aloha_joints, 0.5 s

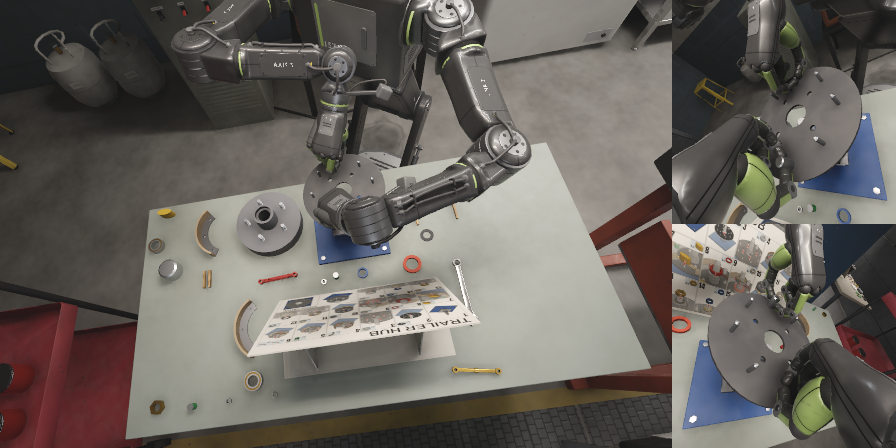R joints 99 0 -90 114 63 -97 107, 361 108 1070, -1 2 -100, 100 10 0, 0, tips 17 39 106, 19 55 108, 6 45 62, -10 43 56, -22 42 51. L joints 80 43 -66 78 115 -96 -73, 483 196 1073, 0 1 -100, 39 92 1, 2, tips 18 -34 107, 19 -57 109, 6 -45 62, -10 -43 56, -22 -42 51. Torso joints 474. Base. Camera 726 395 1761, -30 -28 -91, -48 87 -11
[1.404, 0.743, -1.160, 1.370, 2.013, -1.680, -1.277, 0.02, 0.018, -0.034, 0.107, 0.019, -0.057, 0.109, 0.006, -0.045, 0.062, -0.010, -0.043, 0.056, -0.022, -0.042, 0.051, 1.723, -0.004, -1.566, 1.981, 1.093, -1.698, 1.866, 0.00, 0.017, 0.039, 0.106, 0.019, 0.055, 0.108, 0.006, 0.045, 0.062, -0.010, 0.043, 0.056, -0.022, 0.042, 0.051, 0.474, 0.000, 0.000, 0.000]

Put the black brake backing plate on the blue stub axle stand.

[1.365, 0.745, -1.161, 1.387, 1.996, -1.643, -1.293, 0.00, 0.021, -0.050, 0.097, 0.022, -0.041, 0.099, 0.006, -0.045, 0.062, -0.010, -0.043, 0.056, -0.021, -0.042, 0.051, 1.697, -0.004, -1.604, 1.993, 1.049, -1.689, 1.884, 0.00, 0.020, 0.054, 0.097, 0.023, 0.040, 0.096, 0.006, 0.045, 0.062, -0.011, 0.043, 0.055, -0.021, 0.042, 0.051, 0.474, 0.000, 0.000, 0.000]
